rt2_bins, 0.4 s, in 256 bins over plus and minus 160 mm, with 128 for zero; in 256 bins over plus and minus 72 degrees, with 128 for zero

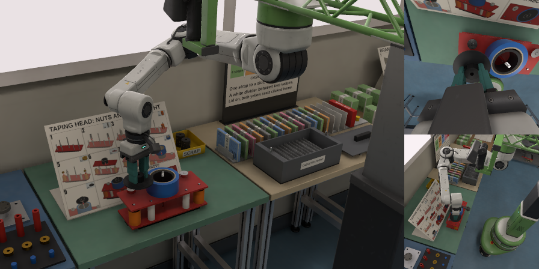R 533 322 169, 0 1 -100, 31 -95 -1, 32. Base. Camera -572 831 931, 74 -49 -46, -54 -84 4

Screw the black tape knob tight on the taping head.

0 136 80 148 128 128 206 254 128 128 128
